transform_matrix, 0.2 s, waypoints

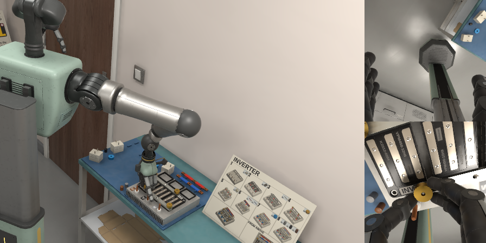R 256 -401 88, -1 0 -100, -59 -80 1, 16, tips 0 -20 145, 23 12 147, 0 14 147, -23 98 133. L 437 209 547, 0 0 -100, 0 -100 0, 126, tips 0 76 145, 23 -74 147, 0 -74 147, -23 -74 147. Base. Camera -1084 -878 1239, 84 22 -49, 33 -93 14
right matrix: 0.805 -0.594 -0.008 0.256 -0.594 -0.805 -0.002 -0.401 -0.005 0.006 -1.000 0.088; gripper: 0.016; thumb: 0.000 -0.020 0.145; index: 0.023 0.012 0.147; middle: 0.000 0.014 0.147; ring: -0.023 0.098 0.133
left matrix: 1.000 0.001 -0.002 0.437 0.001 -1.000 0.001 0.209 -0.002 -0.001 -1.000 0.547; gripper: 0.126; thumb: 0.000 0.076 0.145; index: 0.023 -0.074 0.147; middle: 0.000 -0.074 0.147; ring: -0.023 -0.074 0.147
base: 0.000 0.000 0.000

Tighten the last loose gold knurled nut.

right matrix: 0.693 -0.721 -0.009 0.258 -0.721 -0.693 0.000 -0.399 -0.006 0.006 -1.000 0.088; gripper: 0.000; thumb: 0.000 0.004 0.135; index: 0.023 -0.003 0.140; middle: 0.000 -0.003 0.140; ring: -0.023 0.097 0.134
left matrix: 1.000 0.001 -0.002 0.438 0.001 -1.000 0.001 0.209 -0.002 -0.001 -1.000 0.547
